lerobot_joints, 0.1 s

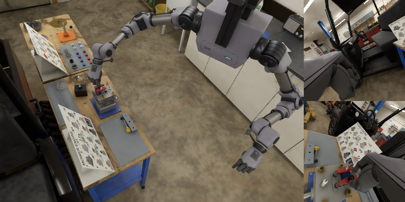R joints -12 64 87 84 -44 -31, 419 -584 219, -1 0 -100, 94 33 -1, 1, tips 14 36 124, 22 59 125, 5 43 71, -11 40 63, -27 37 57. L joints -25 42 124 23 -36 24, 436 359 280, 32 -14 -94, -94 9 -34, 0, tips 21 -44 80, 20 -47 125, 5 -44 74, -11 -40 66, -27 -37 60. Torso joints 676. Base. Camera 1036 167 1256, -55 -30 -78, -57 81 9
{"right_j1.pos": -12.3, "right_j2.pos": 64.4, "right_j3.pos": 87.4, "right_j4.pos": 83.5, "right_j5.pos": -43.7, "right_j6.pos": -31.3, "right_grip.pos": 1, "right_thumb_x.pos": 14.3, "right_thumb_y.pos": 35.6, "right_thumb_z.pos": 124.0, "right_index_x.pos": 21.5, "right_index_y.pos": 59.2, "right_index_z.pos": 125.4, "right_middle_x.pos": 5.0, "right_middle_y.pos": 43.4, "right_middle_z.pos": 71.2, "right_ring_x.pos": -11.3, "right_ring_y.pos": 39.7, "right_ring_z.pos": 62.7, "right_little_x.pos": -27.0, "right_little_y.pos": 37.4, "right_little_z.pos": 56.6, "left_j1.pos": -24.6, "left_j2.pos": 41.9, "left_j3.pos": 123.8, "left_j4.pos": 23.0, "left_j5.pos": -35.9, "left_j6.pos": 24.4, "left_grip.pos": 0, "left_thumb_x.pos": 21.1, "left_thumb_y.pos": -44.3, "left_thumb_z.pos": 80.3, "left_index_x.pos": 20.4, "left_index_y.pos": -47.4, "left_index_z.pos": 124.6, "left_middle_x.pos": 5.0, "left_middle_y.pos": -43.5, "left_middle_z.pos": 74.1, "left_ring_x.pos": -11.3, "left_ring_y.pos": -40.2, "left_ring_z.pos": 66.1, "left_little_x.pos": -26.9, "left_little_y.pos": -37.2, "left_little_z.pos": 59.9, "t1.pos": 676.0, "forward.pos": 0.0, "left.pos": 0.0, "turn_left.pos": 0.0}

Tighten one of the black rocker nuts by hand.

{"right_j1.pos": -18.6, "right_j2.pos": 64.7, "right_j3.pos": 93.2, "right_j4.pos": 65.6, "right_j5.pos": -36.5, "right_j6.pos": -2.8, "right_grip.pos": 0, "right_thumb_x.pos": 15.3, "right_thumb_y.pos": 39.6, "right_thumb_z.pos": 123.0, "right_index_x.pos": 20.5, "right_index_y.pos": 53.2, "right_index_z.pos": 123.4, "right_middle_x.pos": 5.0, "right_middle_y.pos": 43.4, "right_middle_z.pos": 68.8, "right_ring_x.pos": -11.3, "right_ring_y.pos": 39.7, "right_ring_z.pos": 60.3, "right_little_x.pos": -27.0, "right_little_y.pos": 37.4, "right_little_z.pos": 55.2, "left_j1.pos": -24.6, "left_j2.pos": 41.8, "left_j3.pos": 123.8, "left_j4.pos": 22.9, "left_j5.pos": -36.0, "left_j6.pos": 24.3, "left_grip.pos": 0, "left_thumb_x.pos": 21.1, "left_thumb_y.pos": -44.8, "left_thumb_z.pos": 80.7, "left_index_x.pos": 20.5, "left_index_y.pos": -47.3, "left_index_z.pos": 125.0, "left_middle_x.pos": 5.0, "left_middle_y.pos": -43.5, "left_middle_z.pos": 74.0, "left_ring_x.pos": -11.3, "left_ring_y.pos": -40.2, "left_ring_z.pos": 66.0, "left_little_x.pos": -27.0, "left_little_y.pos": -37.2, "left_little_z.pos": 59.8, "t1.pos": 675.8, "forward.pos": 0.2, "left.pos": -0.1, "turn_left.pos": 0.0}
